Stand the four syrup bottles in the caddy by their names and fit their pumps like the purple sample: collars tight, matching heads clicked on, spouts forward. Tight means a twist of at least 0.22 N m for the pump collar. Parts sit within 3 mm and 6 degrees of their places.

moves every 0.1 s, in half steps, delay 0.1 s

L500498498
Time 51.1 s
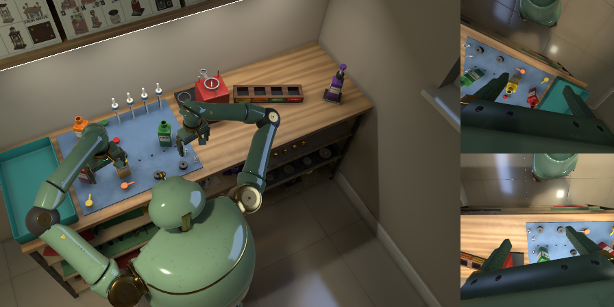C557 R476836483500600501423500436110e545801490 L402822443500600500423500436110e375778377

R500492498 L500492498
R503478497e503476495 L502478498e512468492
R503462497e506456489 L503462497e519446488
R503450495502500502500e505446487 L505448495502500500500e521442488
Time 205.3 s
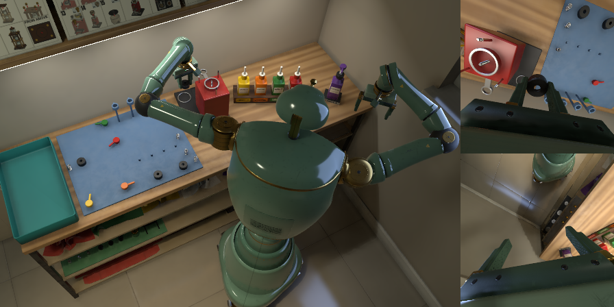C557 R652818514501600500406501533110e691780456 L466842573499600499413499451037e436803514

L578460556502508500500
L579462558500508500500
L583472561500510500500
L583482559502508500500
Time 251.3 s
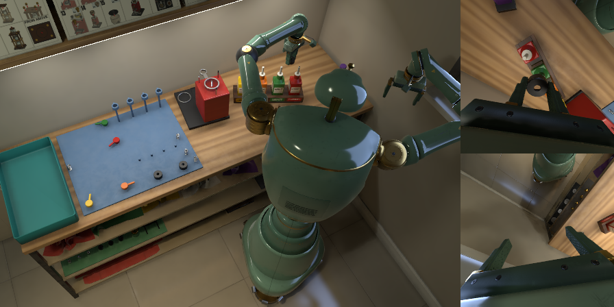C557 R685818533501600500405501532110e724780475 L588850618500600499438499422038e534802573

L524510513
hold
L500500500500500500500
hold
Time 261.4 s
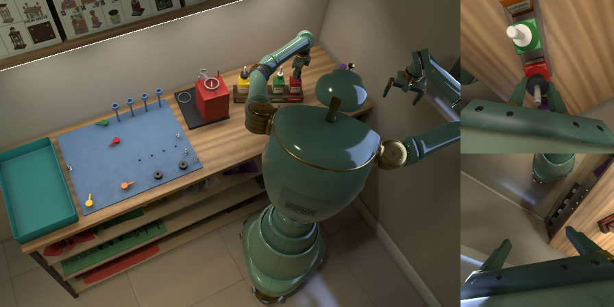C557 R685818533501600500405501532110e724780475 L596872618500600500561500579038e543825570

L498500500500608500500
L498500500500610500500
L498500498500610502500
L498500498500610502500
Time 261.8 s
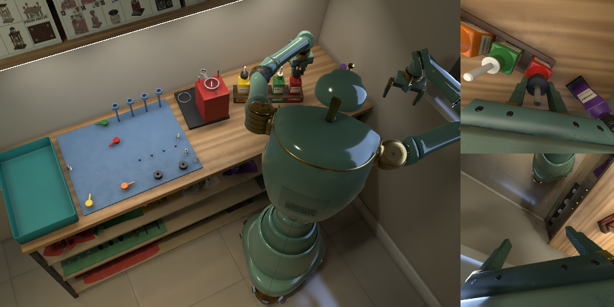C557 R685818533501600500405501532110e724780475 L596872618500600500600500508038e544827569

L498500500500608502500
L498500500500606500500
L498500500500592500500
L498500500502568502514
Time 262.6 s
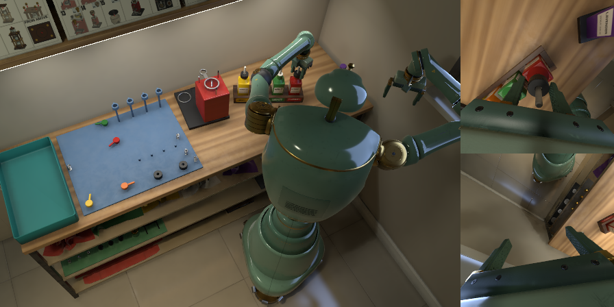C557 R685818533501600500405501532110e724780475 L596873618500600500578500437049e545828568

L500498500500394500500
L500498498500394500500
L500498498500394500500
L500498498500394500500
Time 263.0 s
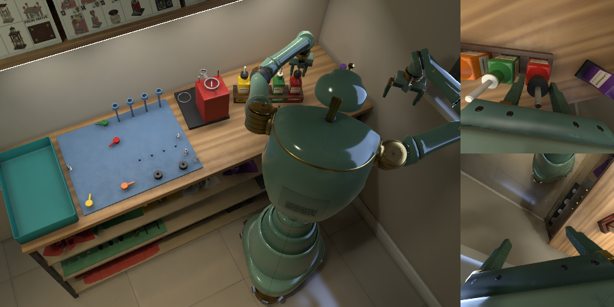C557 R685818533501600500405501532110e724780475 L596872618500600500597500524049e544827569

L498498500500392500500
L498500500500392500500
L498500498498394500500
L500498500500394500500
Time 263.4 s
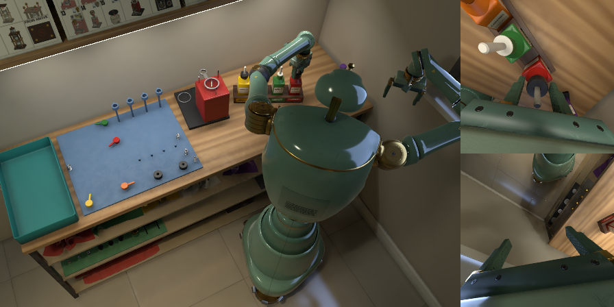C557 R685818533501600500405501532110e724780475 L596872618500600500557500582049e543825570

L500498500500392500500
L500500498500392500500
L500500498500394500500
L498498500500394500500
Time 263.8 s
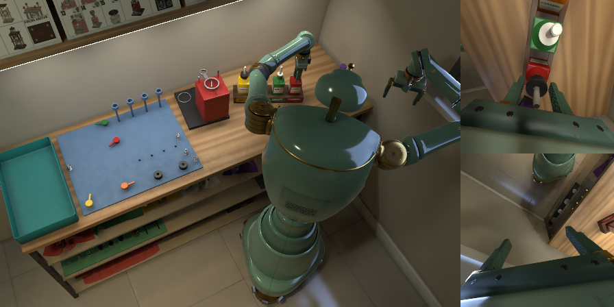C557 R685818533501600500405501532110e724780475 L596872618499600500478500598049e542823570

L498498500500392500500
L500498498498392500500
L500498500500394498500
L498500500500394500500
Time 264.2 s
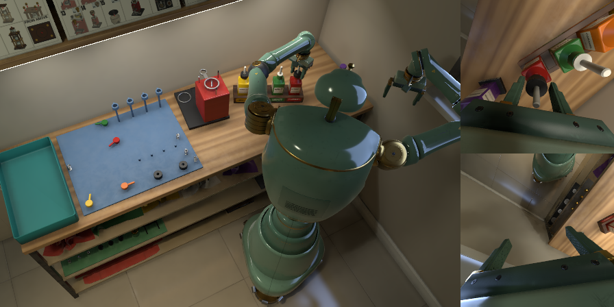C557 R685818533501600500405501532110e724780475 L596872618499600500413500550049e541820571

L498500498500394500500
L500498498500394500500
L500498498500392498500
L500498498500396498500
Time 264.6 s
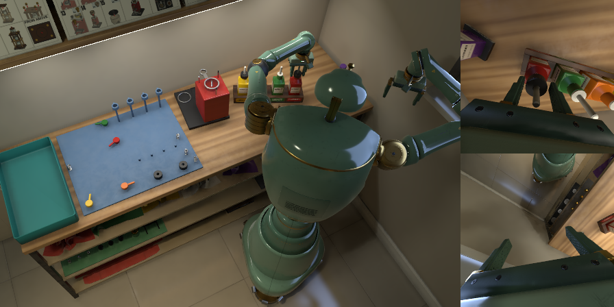C557 R685818533501600500405501532110e724780475 L596872618499600500408500461049e540817571

L500498500500408500500
L498500500500426500500
L500500498500458500500
L500498500500488500500
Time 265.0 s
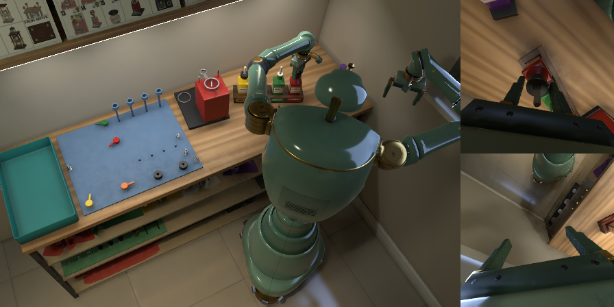C557 R685818533501600500405501532110e724780475 L596872618499600500441500419049e540816572

hold
hold
L500498498500532500482
L500498498500564500500
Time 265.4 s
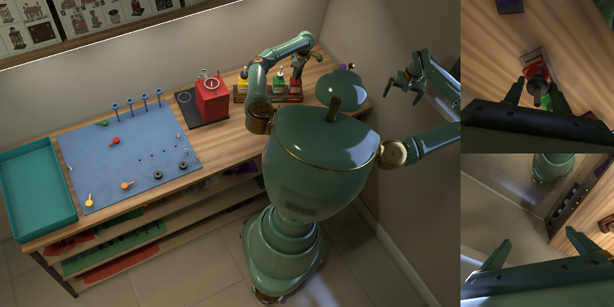C557 R685818533501600500405501532110e724780475 L596872618499600500434500425038e541816572

L500500500500586500500
L498500498500600500500
L498500498500606500492
L498500500500608500500
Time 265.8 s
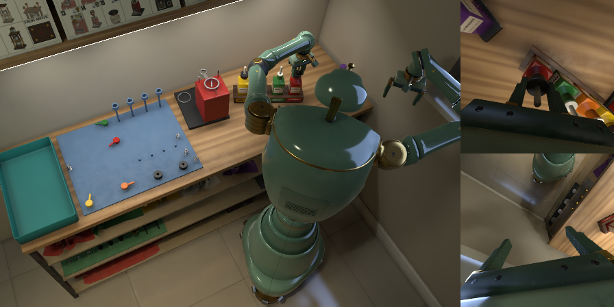C557 R685818533501600500405501532110e724780475 L596872618500600501401500488038e540819571

L498500498500606500500
L500500498500606502500
L500500498500608502500
L498500500500606502500
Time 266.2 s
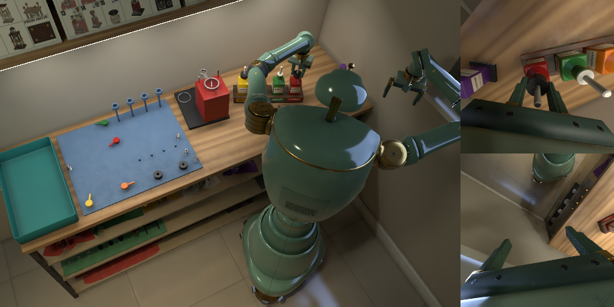C557 R685818533501600500405501532110e724780475 L596872618500600501418500557038e541821571

L498500500500606502500
L498500500500606500500
L498500498500606500500
L498500498500606502500
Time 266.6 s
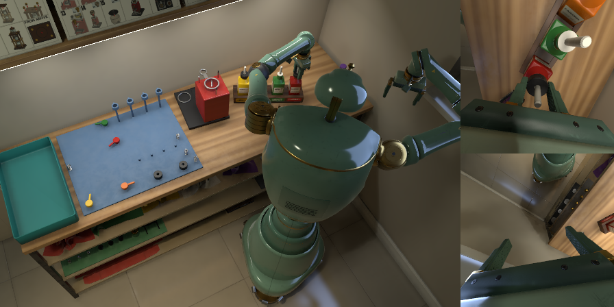C557 R685818533501600500405501532110e724780475 L596872618501600500496500600038e542824570

L498500500500606502500
L498500498500608502500
L498500498500608500500
L498500500500606500500
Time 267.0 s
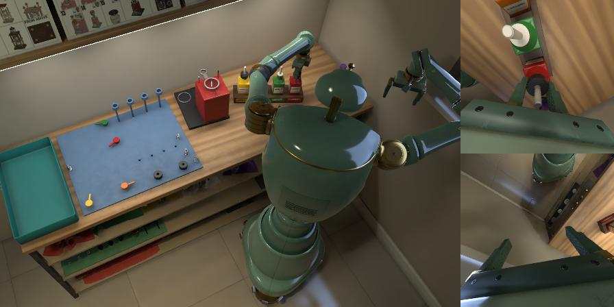C557 R685818533501600500405501532110e724780475 L596873618500600500563500577038e543826569

L498500500500606502500
L498500498500606502500
L498500498500608502500
L498500500500606502500
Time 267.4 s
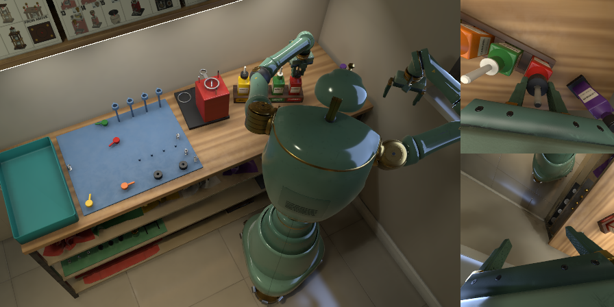C557 R685818533501600500405501532110e724780475 L596873618500600500600500496038e544828569

L498500500500608502500
L498500500502604500500
L498500500502592500500
L498500500500568500514
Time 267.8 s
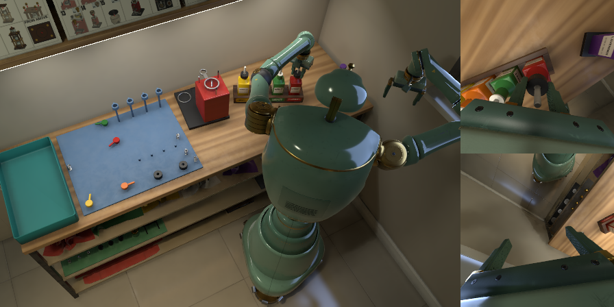C557 R685818533501600500405501532110e724780475 L596873618500600500574500433038e545829568

L498498500500512502511
L500498498502452502500
L500498498502416500500
L500498500500400500500
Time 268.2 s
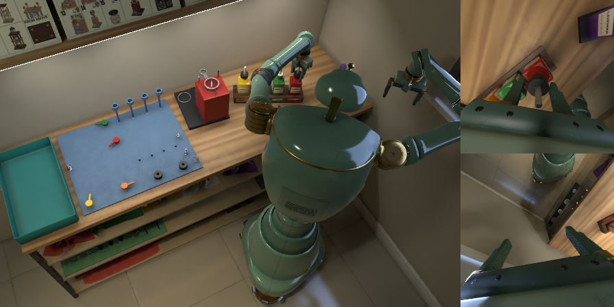C557 R685818533501600500405501532110e724780475 L596873618499600500578501437049e545829568

L500498500500394500500
L500500500500394500500
L498500498500394500500
L500498498500394500500
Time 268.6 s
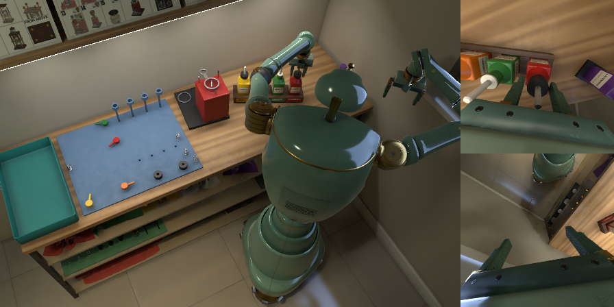C557 R685818533501600500405501532110e724780475 L596873618499600500597501524049e544827569

L500498500500394500500
L498500500500392500500
L500500498500394500500
L500498498500394500500
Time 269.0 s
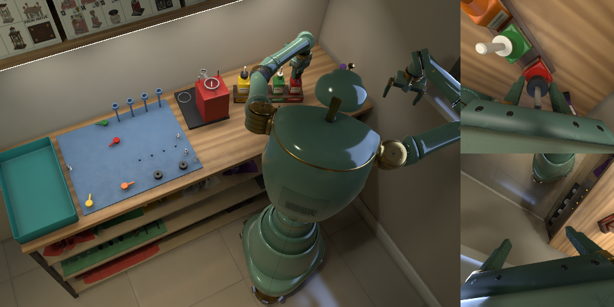C557 R685818533501600500405501532110e724780475 L596873618499600500549500587049e543825569

L498498500500392500500
L498498500500392500500
L500498498500394500500
L500498498500394500500
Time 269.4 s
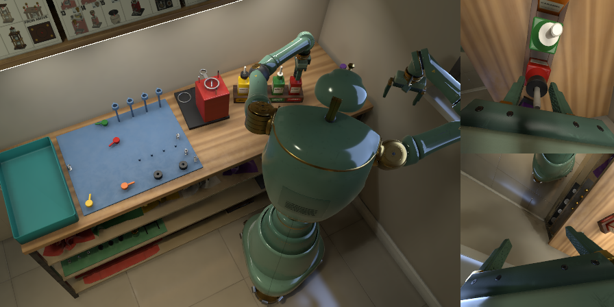C557 R685818533501600500405501532110e724780475 L596873618500600500479500598049e542823570

L500500500500392500500
L500500500500392498500e495482505
L498498500500394498500
L498498500500394500500
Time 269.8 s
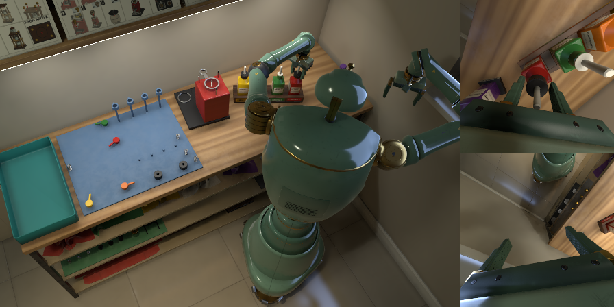C557 R685818533501600500405501532110e724780475 L596873618500600501409500541049e541820571

L500500498498394500500
L500498498500394500500
L498498500500394500500
L500498498500396498500
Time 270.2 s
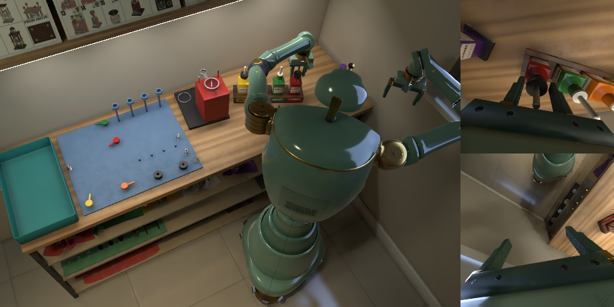C557 R685818533501600500405501532110e724780475 L596873618499600500408499461049e541817571

L500498498500408500500
L500498500500426500500
L500500500500458500500
hold
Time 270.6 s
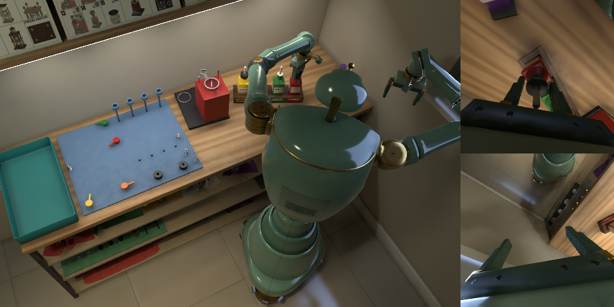C557 R685818533501600500405501532110e724780475 L596873618499600500442500419049e541815572

hold
hold
L498498498500532500482
L498498498500564500500
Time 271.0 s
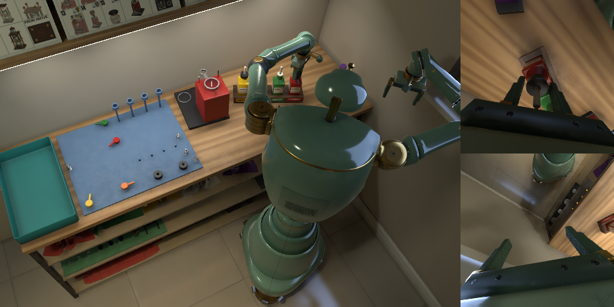C557 R685818533501600500405501532110e724780475 L596873618499600500439500421049e541816572

L500500500500586500500
L500500500500600500500
L498500498500606500500
L498500498500606500500
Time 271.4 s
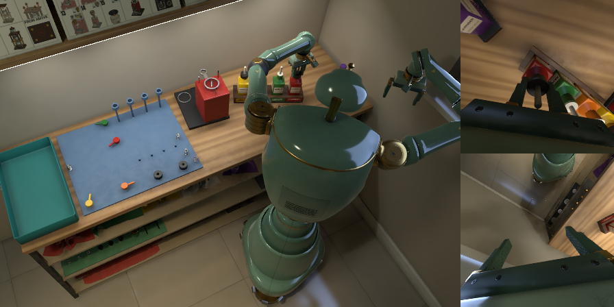C557 R685818533501600500405501532110e724780475 L596873618499600500402500478037e541818571

L500500498500606500500
L500500498500608500500
L498500498500608502500
L498500500498606502500
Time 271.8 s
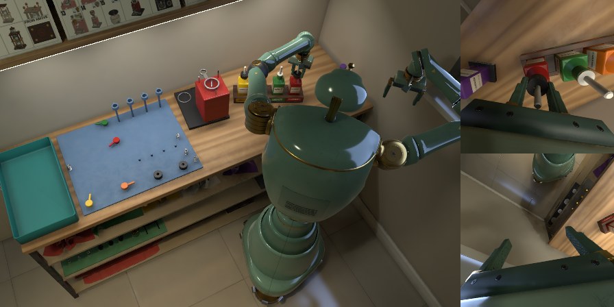C557 R685818533501600500405501532110e724780475 L596873618500600501424500565037e541821571

L498500500498606502500
L498500498500606500500
L498500498500606500500
L498500500500606502500
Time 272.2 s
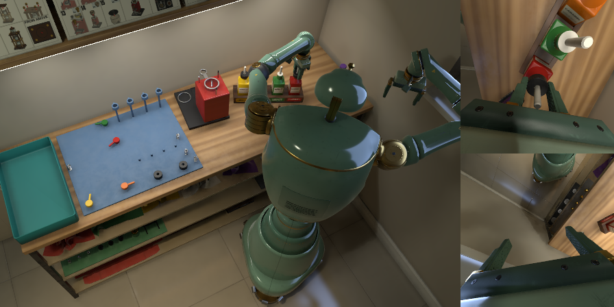C557 R685818533501600500405501532110e724780475 L596873618500600500485500599037e542824570

L498500498500606502500
L498500498500606502500
L498500498500606502500
L498500498500606502500
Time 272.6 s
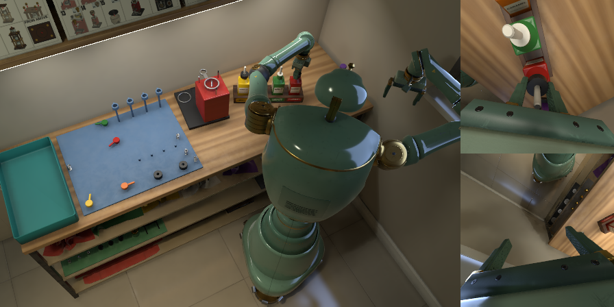C557 R685818533501600500405501532110e724780475 L596873618500600500562500578037e543826569

L498500500500608502500
L498500500500608502500
L498500500500606502500
L498500500500606502500
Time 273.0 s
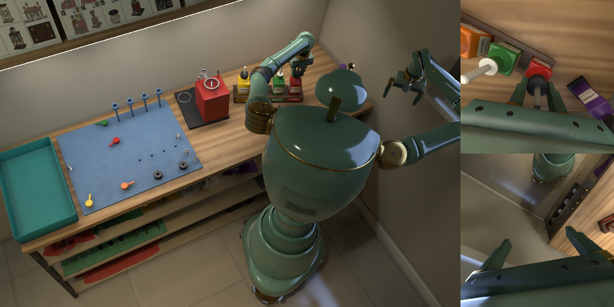C557 R685818533501600500405501532110e724780475 L596873618500600500600500507037e544828568

L496500499500606502500
L497500497500606500500
L498500500500590500500
L500500500502568500500
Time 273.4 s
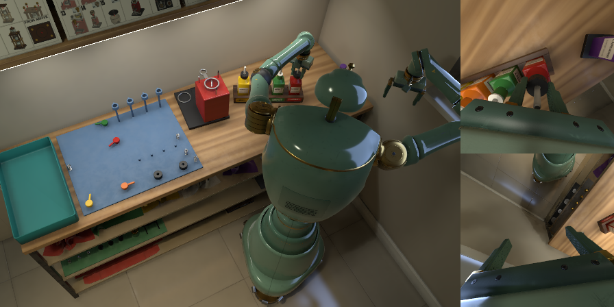C557 R685818533501600500405501532110e724780475 L596873618500600499571500430037e545829568

L500500500502548500500
L498500500500532500500
L498498500500522500500
L498498500500516500492
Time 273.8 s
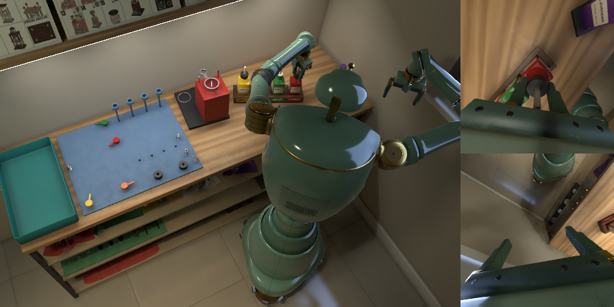C557 R685818533501600500405501532110e724780475 L596873618500600500551500414039e545830568

L498498500500510500500
L498498500500506500500
hold
L498498500502504500500
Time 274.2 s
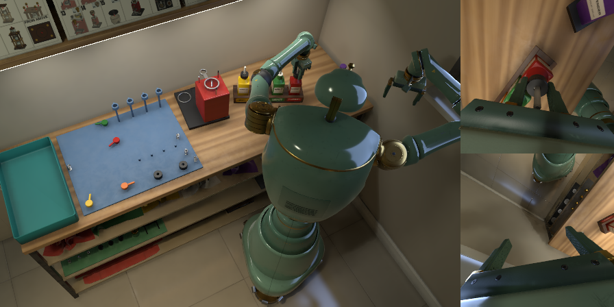C557 R685818533501600500405501532110e724780475 L596873618500600499547499412038e545830568

hold
hold
L498498500500502502514
hold
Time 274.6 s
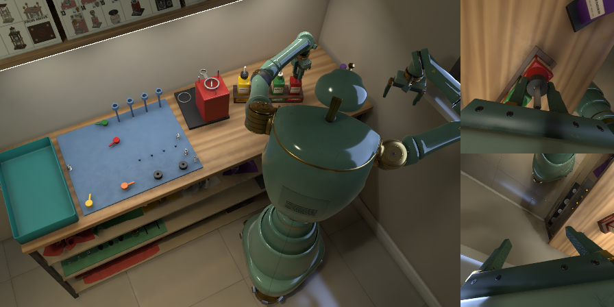C557 R685818533501600500405501532110e724780475 L596873618499600500546500411053e545830568

L500500498
hold
hold
hold
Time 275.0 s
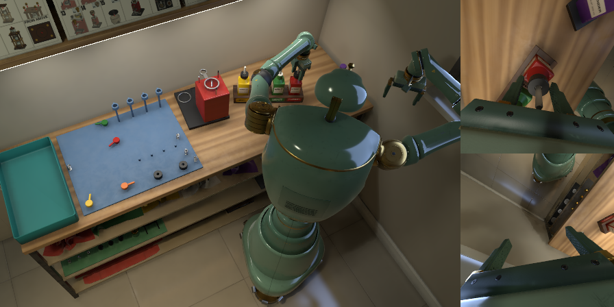C557 R685818533501600500405501532110e724780475 L596874618499600500545500411052e546830568

hold
L500478500
L500454500
L500434498
L495424495500496500505
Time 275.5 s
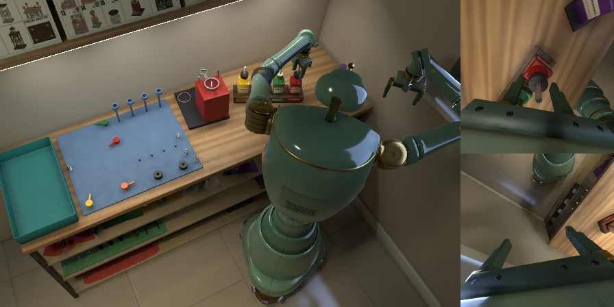C557 R685818533501600500405501532110e724780475 L596867618499600500545500411052e545825569

L477424475500484500500
L457436446500470500500
L437460423500458500500
L424480408498446500503
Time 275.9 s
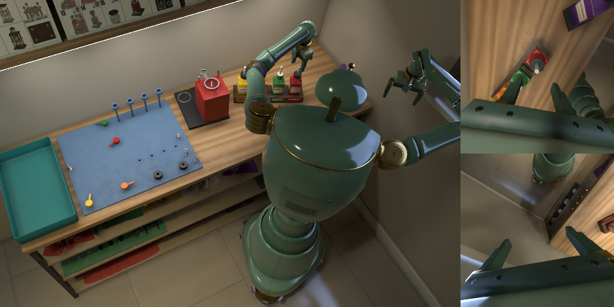C557 R685818533501600500405501532110e724780475 L588851608500600502563502422057e529818571

L416486406496438499500
L413488409496436499500
L408486414496434501500
L400486423496432501500
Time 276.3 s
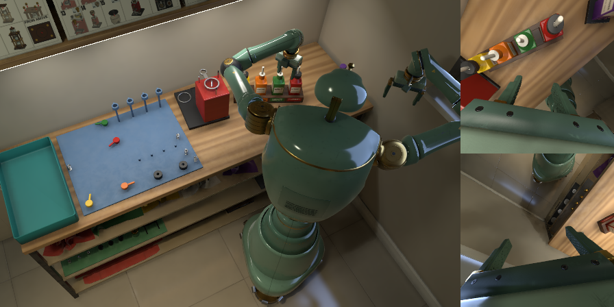C557 R685818533501600500405501532110e724780475 L569848588500600502592501460060e503811564

L396486432496432499500
L392486440496436499500
L391488446496444501500
L396488451498450502500
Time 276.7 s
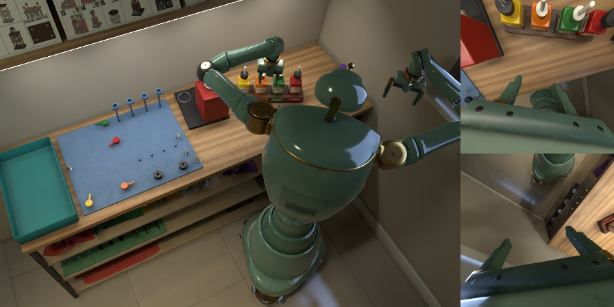C557 R685818533501600500405501532110e724780475 L545845575500600501600500507060e480805547

L412490460498462502500
L435492471498474502500
L465496484498486500500
hold
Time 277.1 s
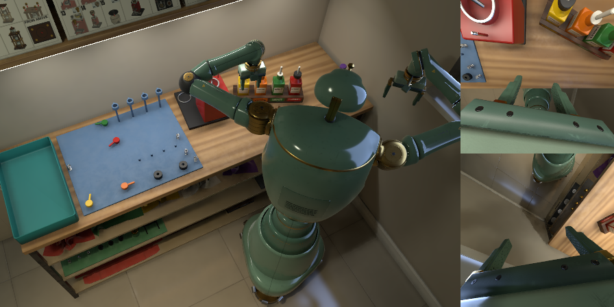C557 R685818533501600500405501532110e724780475 L531844568500600500596500528060e470802533

hold
hold
hold
B494504500
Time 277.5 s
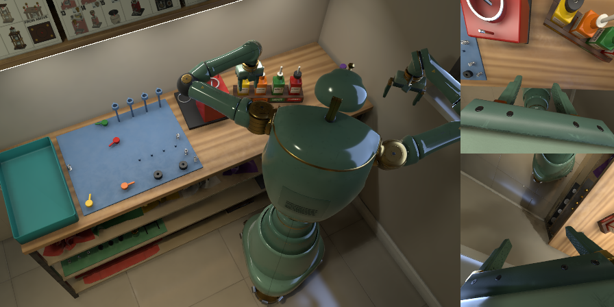C557 R685818533501600500405501532110e724780475 L531844568500600500596500528060e470802533

B485511500
B478517500
B475519500
B478518500
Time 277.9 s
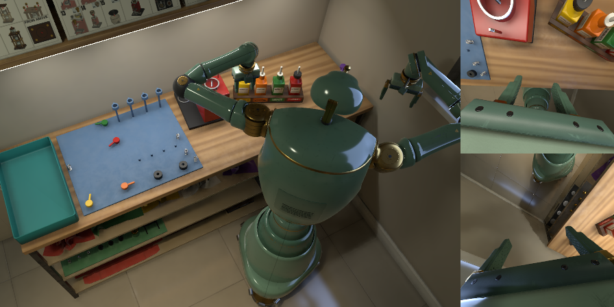C557 R675818527501600500405501532110e715780469 L522844562500600500596500528060e461802527

B484513500
hold
hold
L504498501500500502500
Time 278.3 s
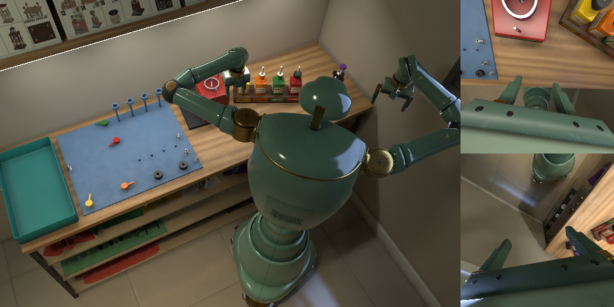C557 R671818524501600500405501532110e711780466 L517844559500600500596500528060e456802524

hold
hold
hold
hold
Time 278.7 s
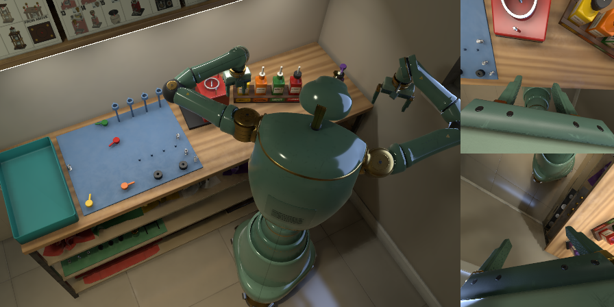C557 R671818524501600500405501532110e711780466 L517844559500600500596500528060e456802524

hold
hold
L497498497
L483498494500494500500
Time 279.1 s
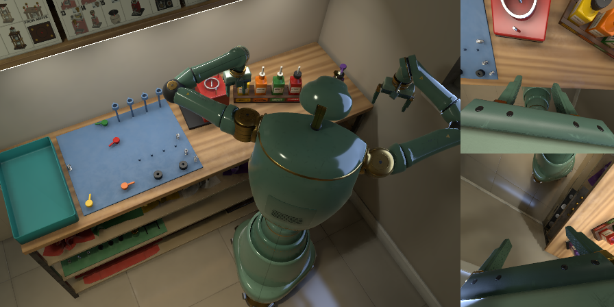C557 R671818524501600500405501532110e711780466 L517843559500600500596500528060e456802524

L465500490500484500500
L439522481500474500500
L418546474500464500500
L406558471500456500500
